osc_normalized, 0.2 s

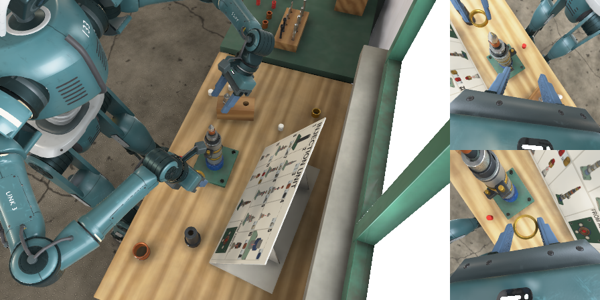R 426 -65 144, 15 39 -91, 93 -36 0, 50. L 417 155 217, -38 -41 -83, -72 69 -1, 58. Base. Camera 682 -443 1032, -20 47 -86, 93 36 -2

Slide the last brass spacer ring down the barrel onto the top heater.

[-0.008, 0.109, 0.276, 0.002, -0.007, 0.040, 0.27, -0.098, 0.266, -0.037, 0.017, -0.013, -0.024, -0.06, 0.000, 0.000, 0.000]
